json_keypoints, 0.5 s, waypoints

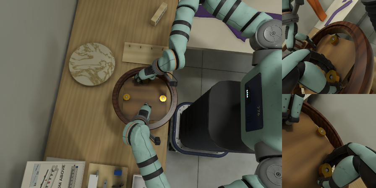R 482 -93 987, -1 0 -100, 98 20 -1, 29, tips 11 18 104, 20 59 106, 5 60 106. L 466 60 987, 0 1 -100, 14 99 1, 30, tips 14 -17 105, 20 -59 105, 5 -60 105. Base. Camera 484 191 1841, 1 -25 -97, -99 -11 2
{"right": {"points": [482.6, -92.6, 1106.8, 457.9, -97.5, 987.0, 506.1, -87.7, 986.7], "thumb": [10.9, 17.6, 104.3], "index": [20.2, 59.2, 106.0], "middle": [4.7, 59.5, 105.7]}, "left": {"points": [465.9, 59.4, 1107.1, 469.9, 85.1, 987.3, 462.8, 35.6, 986.9], "thumb": [13.8, -16.9, 104.7], "index": [19.9, -59.2, 104.8], "middle": [5.4, -59.7, 104.9]}, "base": [0.0, 0.0, 0.000]}

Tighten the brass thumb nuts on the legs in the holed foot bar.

{"right": {"points": [483.5, -92.7, 1106.5, 474.0, -120.3, 986.6, 491.7, -66.0, 986.3], "thumb": [11.1, 13.3, 104.3], "index": [19.3, 63.9, 105.9], "middle": [4.7, 63.7, 105.7]}, "left": {"points": [466.1, 59.9, 1107.0, 444.0, 78.0, 987.2, 487.8, 44.1, 986.8], "thumb": [12.8, -15.3, 104.7], "index": [20.0, -62.1, 104.8], "middle": [5.4, -63.1, 104.9]}, "base": [-0.4, 0.1, 0.000]}
